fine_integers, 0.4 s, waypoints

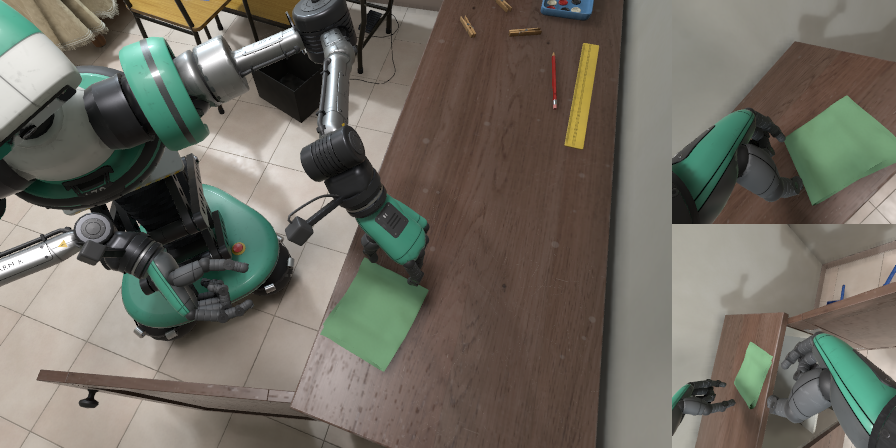R 508 199 882, 24 95 -18, 78 -30 -55, 26, tips 15 18 124, 15 75 125, 6 44 74, -10 40 66, -21 39 59. L 579 421 865, 1 -1 -100, -87 -49 -1, 36, tips 15 -12 125, 15 -82 126, 7 -44 75, -10 -40 66, -21 -39 60. Camera 780 285 1454, -46 14 -88, 42 90 -8
50831,19884,88193,-17135,-6633,-8843,2598,1496,1843,12444,1505,7530,12532,639,4353,7410,-952,4046,6615,-2093,3928,5942,57911,42119,86470,-27141,15799,-216,3591,1482,-1181,12453,1470,-8186,12561,650,-4358,7466,-993,-4002,6592,-2128,-3926,5952

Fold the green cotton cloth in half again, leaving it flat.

50745,19832,88241,-17136,-6632,-8844,2552,1510,1839,12441,1536,7544,12527,633,4354,7384,-957,4063,6620,-2146,3922,5904,57824,42373,83870,-27534,15070,-70,3618,1495,-1153,12454,1471,-8205,12562,649,-4351,7468,-1027,-4027,6539,-2095,-3930,5955
